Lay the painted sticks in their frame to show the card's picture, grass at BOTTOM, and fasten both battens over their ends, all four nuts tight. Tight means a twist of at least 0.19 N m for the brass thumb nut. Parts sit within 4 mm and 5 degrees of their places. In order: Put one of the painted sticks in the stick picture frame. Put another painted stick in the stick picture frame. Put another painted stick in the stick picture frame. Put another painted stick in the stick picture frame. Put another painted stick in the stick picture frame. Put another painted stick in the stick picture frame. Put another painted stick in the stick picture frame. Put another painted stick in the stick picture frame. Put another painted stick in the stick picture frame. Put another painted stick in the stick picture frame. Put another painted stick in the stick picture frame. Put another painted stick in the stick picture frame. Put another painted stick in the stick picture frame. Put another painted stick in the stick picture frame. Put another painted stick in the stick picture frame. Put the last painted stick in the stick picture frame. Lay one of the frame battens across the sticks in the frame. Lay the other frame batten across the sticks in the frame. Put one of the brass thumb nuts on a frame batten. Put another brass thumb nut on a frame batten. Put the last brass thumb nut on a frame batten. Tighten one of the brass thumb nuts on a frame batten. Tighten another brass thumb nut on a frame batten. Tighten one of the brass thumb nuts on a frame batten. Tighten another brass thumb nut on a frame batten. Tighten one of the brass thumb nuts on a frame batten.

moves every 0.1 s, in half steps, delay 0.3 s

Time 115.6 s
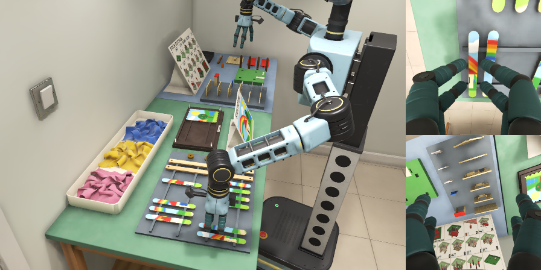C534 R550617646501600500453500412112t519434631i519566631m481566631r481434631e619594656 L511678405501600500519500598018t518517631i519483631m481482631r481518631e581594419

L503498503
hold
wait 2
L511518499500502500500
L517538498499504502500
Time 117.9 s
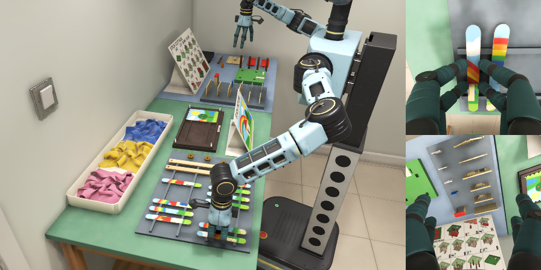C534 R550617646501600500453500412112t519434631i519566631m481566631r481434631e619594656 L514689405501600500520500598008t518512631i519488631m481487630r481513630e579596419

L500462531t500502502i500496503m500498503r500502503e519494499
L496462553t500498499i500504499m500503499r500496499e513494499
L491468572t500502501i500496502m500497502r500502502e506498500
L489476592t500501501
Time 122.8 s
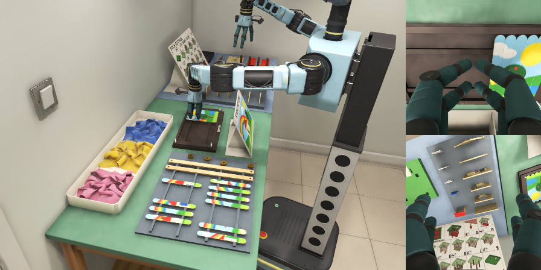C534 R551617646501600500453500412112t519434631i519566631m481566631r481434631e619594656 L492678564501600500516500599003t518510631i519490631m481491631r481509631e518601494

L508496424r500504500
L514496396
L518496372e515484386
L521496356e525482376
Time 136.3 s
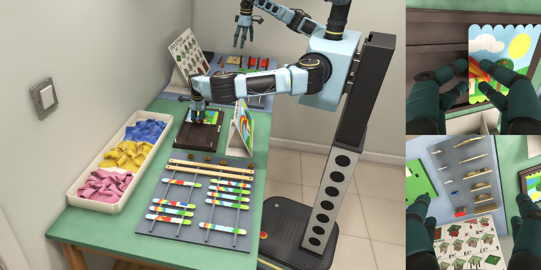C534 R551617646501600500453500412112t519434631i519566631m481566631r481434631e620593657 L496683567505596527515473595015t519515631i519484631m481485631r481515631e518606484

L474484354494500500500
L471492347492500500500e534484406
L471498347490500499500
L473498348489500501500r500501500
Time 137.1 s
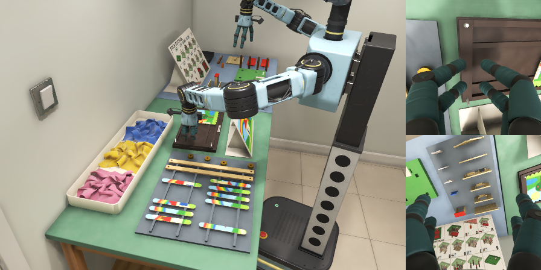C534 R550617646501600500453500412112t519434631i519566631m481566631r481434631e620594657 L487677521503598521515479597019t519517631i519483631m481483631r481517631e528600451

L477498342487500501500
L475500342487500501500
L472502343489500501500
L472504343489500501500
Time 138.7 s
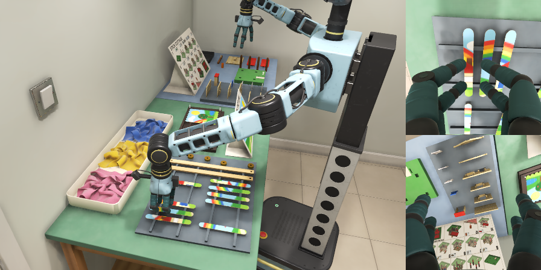C534 R550617646501600500453500412112t519434631i519566631m481566631r481434631e619594657 L471679423501600501515499599019t519517631i519483631m481483631r481518631e544600434

hold
hold
L504498501
L505498504
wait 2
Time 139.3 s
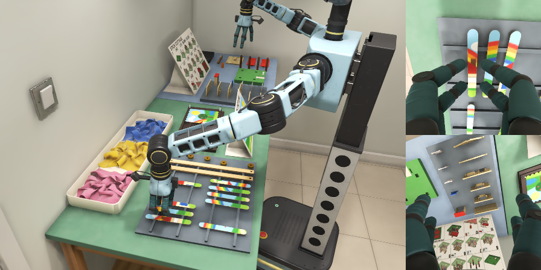C534 R550617646501600500453500412112t519434631i519566631m481566631r481434631e619594657 L471679422500600500515500599019t519517631i519483631m481483631r481518631e544600434

L504496501
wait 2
L507516498500502500500
L510536494
L510546492
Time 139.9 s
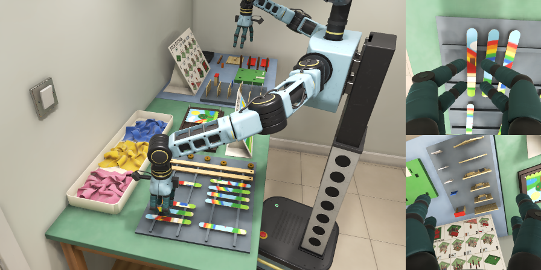C534 R550617646501600500453500412112t519434631i519566631m481566631r481434631e619594657 L471679422500600500515500599019t519517631i519483631m481483631r481518631e544600434

L508544494
L505534497
L504522499
L503510503
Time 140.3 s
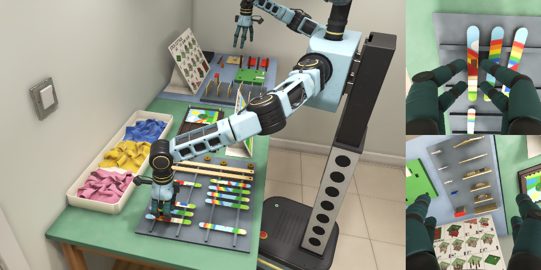C534 R550617646501600500453500412112t519434631i519566631m481566631r481434631e619594657 L472684422501600500516500599019t519517631i519483631m481483631r481518631e543601435

hold
hold
hold
Lt500495500i500505500m500504500r500495500
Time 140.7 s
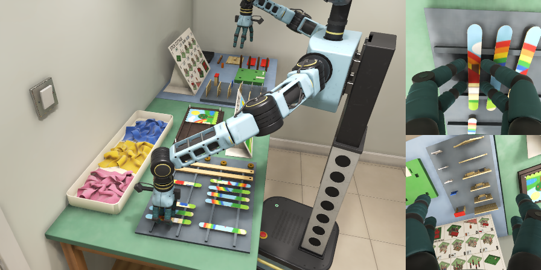C534 R550617646501600500453500412112t519434631i519566631m481566631r481434631e619594657 L472689421501600500516500599019t519517631i519483631m481483631r481518631e542603436

hold
Li500505500m500504500
L502498501t500501500i500501500m500505500r500495500
Lt500496498i500507497m500506498r500494498
Lt500494498i500510496m500508497r500492497
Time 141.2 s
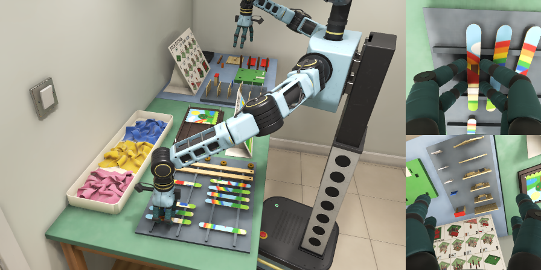C534 R550617646501600500453500412112t519434631i519566631m481566631r481434631e619594657 L472689421500600500516500599013t519514631i519485631m481485631r481515631e542603436

L502498501
L502492501
L502486501t500497499i500506498m500505498r500495498
L503478503t500496498i500507497m500506497r500493497
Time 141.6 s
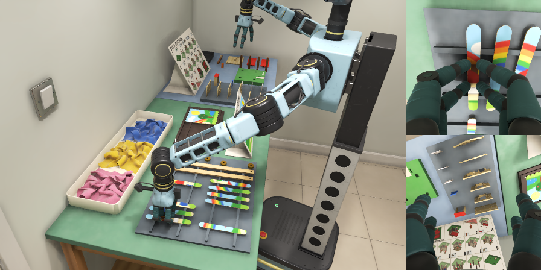C534 R551617646501600500453500412112t519434631i519566631m481566631r481434631e619593656 L472689421500600500516500599003t519510630i519491629m481490630r481510630e542603436

L506472510t500495498i500508497m500507497r500492497
L508466523t500494498i500509496m500508496r500491496
L510462540t500494497i500511495m500510495r500489495
L512466563t500493497i500512495m500511495r500488495
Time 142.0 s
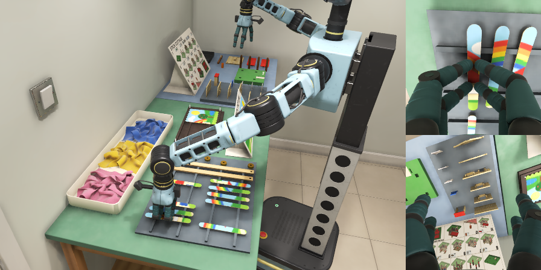C534 R550617646501600500453500412112t519434631i519566631m481566631r481434631e619594656 L472687422500600500516500599002t519509630i519492629m481491629r481509629e542602435

L512472584t500492496i500513494m500512494r500487494
L513480603t500491496i500514493m500513494r500486493
L516484616i500516492m500515493r500485492
L518488623t500490495i500517491m500516492r500484491
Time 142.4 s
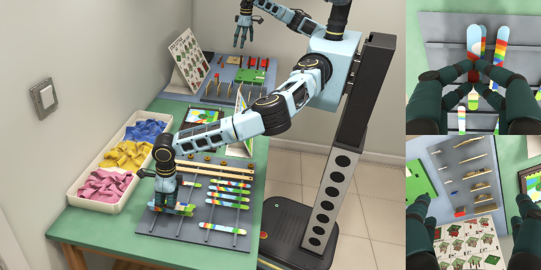C534 R550617646501600500453500412112t519434631i519566631m481566631r481434631e619594657 L474681430500600499516501599001t519509630i519492630m481491629r481509630e546600432

L520490626t500489494i500518490m500517491r500482490
L520494626t500488494i500519490m500518490r500481490
L522496626
L522494626i500520489
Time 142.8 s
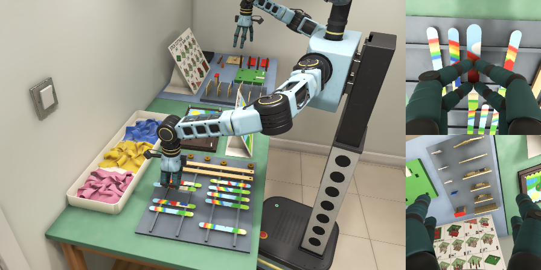C534 R550617646501600500453500412112t519434631i519566631m481566631r481434631e619594657 L476678451500600499516501599001t519509630i519492630m481491629r481509630e547599431

L520492626
L522496624e456504538
L524500625
L522500624
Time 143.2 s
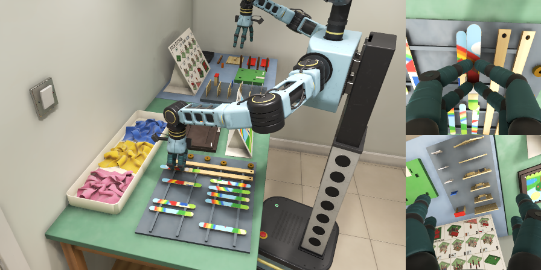C534 R550617646501600500453500412112t519434631i519566631m481566631r481434631e619593657 L479677473500600499516501599001t519509629i519491630m481491629r481509630e543600434

L520502626
L519502628
L519502628
L518498625e453506581
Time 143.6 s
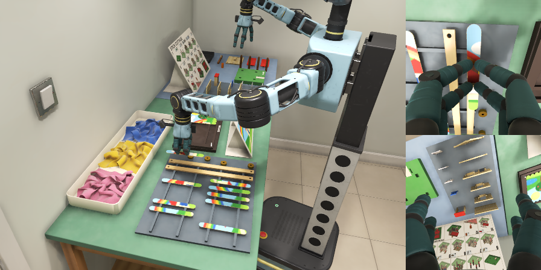C534 R550617646501600500453500412112t519434631i519566631m481566631r481434631e619593657 L482677496500600499516501599001t519509629i519491630m481491629r481509630e535601442

L518496623
L519498621
L521502622
L519504619
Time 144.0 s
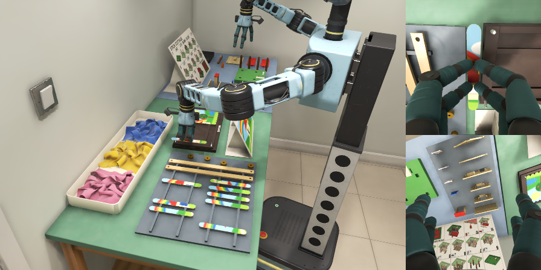C534 R550617646501600500453500412112t519434631i519566631m481566631r481434631e619593657 L485678520500600499516501599001t519509629i519491630m481491629r481509630e526603455

L519504613
L517502598
L517502583
L514500564
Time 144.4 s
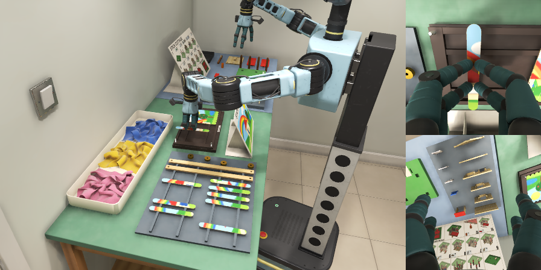C534 R551617646501600500453500412112t519434631i519566631m481566631r481434631e620593657 L488678542501600499516501599001t519509629i519491630m481491629r481509630e520605472

L510500546
L507498527
hold
hold
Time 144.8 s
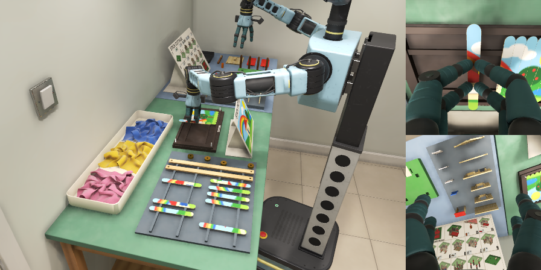C534 R551617646501600500453500412112t519434631i519566631m481566631r481434631e620593657 L490679556501600499516501599001t519509629i519491630m481491629r481509630e518607486

hold
L501500498
hold
Le498484508
Le497474512
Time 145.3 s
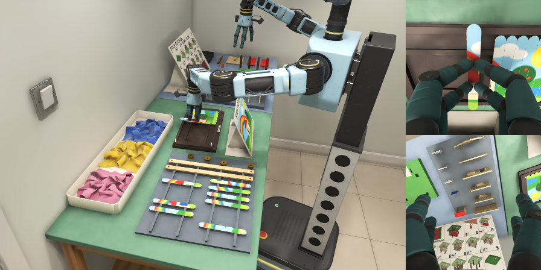C534 R551617646501600500453500412112t519434631i519566631m481566631r481434631e620594657 L491679559500600500516500599001t519509629i519491630m481491629r481509630e518607489

Le497472512
hold
hold
hold
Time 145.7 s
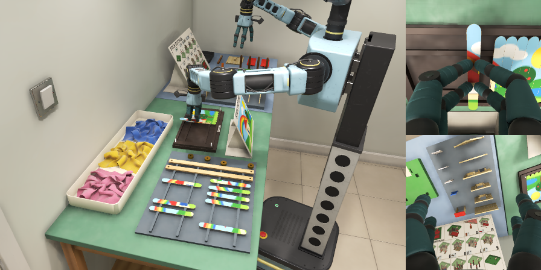C534 R551617646501600500453500412112t519434631i519566631m481566631r481434631e620593657 L491679559500600500516500599001t519509629i519491630m481491629r481509630e518605489

hold
L508504510506498508500
L515508523514498516500
L521516522519498520500
L522520512520500518500
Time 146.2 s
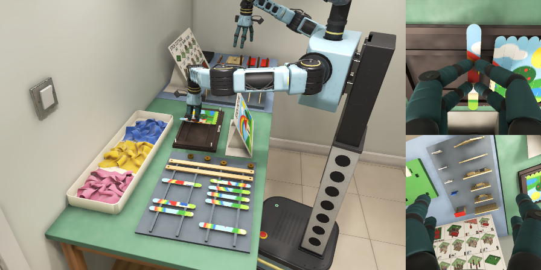C534 R551617646501600500453500412112t519434631i519566631m481566631r481434631e620594657 L491679559500600500516500599001t519509629i519491630m481491629r481509630e518602490

L518520503513500512500
L515516498509500506500
L513510497
L513504497
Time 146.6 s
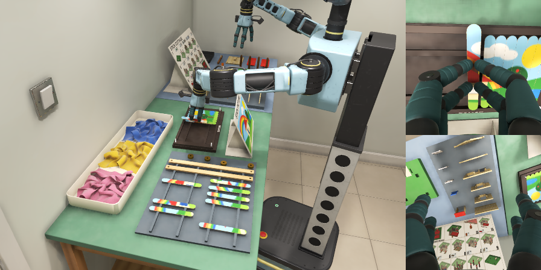C534 R551617646501600500453500412112t519434631i519566631m481566631r481434631e620594657 L493681563490599509515493599001t519509629i519492630m481491629r481509630e518603487

L513500497501500498500
L509500496503500497500
L505502495508502492500
L501504496511502489500i500519489
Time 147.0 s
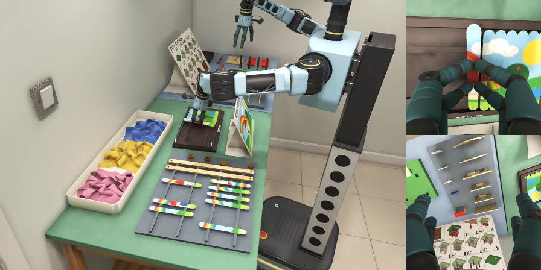C534 R551617646501600500453500412112t519434631i519566631m481566631r481434631e620594657 L495684563487598513516490598001t519509629i519492630m481491629r481509630e518604485

L501504496t500492496i500514493m500513493r500487493
Lt500500499i500503499m500502499r500497499
Lt500506501i500494501m500494501r500505501
L502500499t500507502i500493502m500493502r500507502
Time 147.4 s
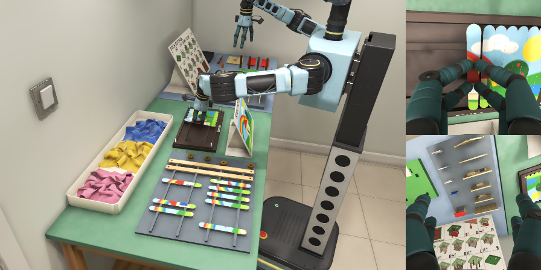C534 R550617646501600500453500412112t519434631i519566631m481566631r481434631e620594657 L496684563491598516516485598001t519509629i519492630m481491629r481509630e518605483

Li500492502m500492502r500507502
L501500498503500497500t500502501i500496501m500496501r500504501
L497504497509502488500
L495510496514504479500
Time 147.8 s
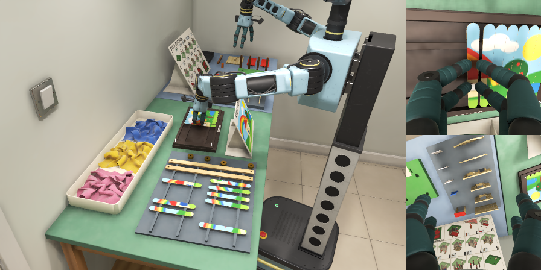C534 R551617646501600500453500412112t519434631i519566631m481566631r481434631e620594657 L496685563493598518516483597008t519513630i519489630m481488630r481511630e518605482

L494508498514504481500
L499506502509502488500
L501500504505500495500
L503500505502500499500
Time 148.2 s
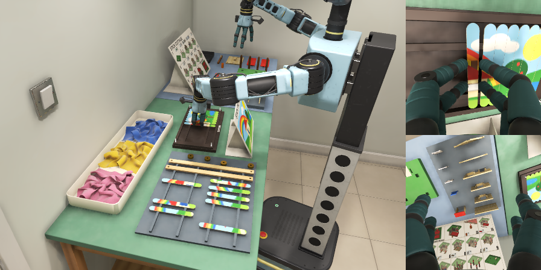C534 R551617646501600500453500412112t519434631i519566631m481566631r481434631e620594657 L496686563499597522515478596014t519515631i519485631m481485631r481515631e519607481

L503498503
hold
L502492499
L501486496
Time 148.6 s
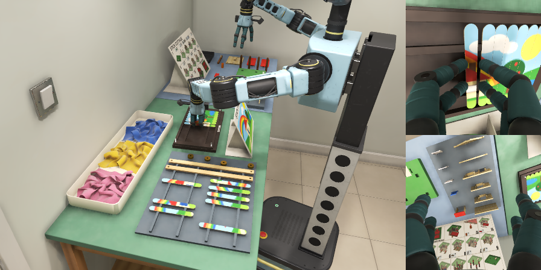C534 R551617646501600500453500412112t519434631i519566631m481566631r481434631e620594657 L496686563505596526515473595014t519515631i519485631m481485631r481515631e519608480

L501478490
L499472481
L494470461
L490470437498500499500
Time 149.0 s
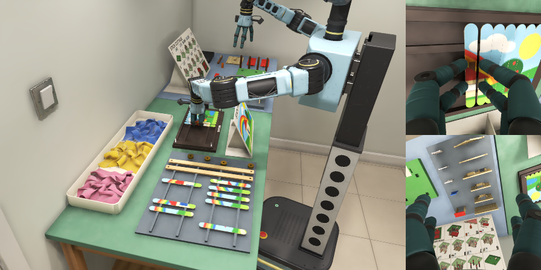C534 R551617646501600500453500412112t519434631i519566631m481566631r481434631e620594657 L496685564505596527515473595014t519515631i519485631m481485631r481515631e519608480

L485476405494502500500
L479480380489502501500t500503500i500498500m500498500r500502500e519476424
L474484367489502501500
L474486360487500501500t500502500i500498500r500502500
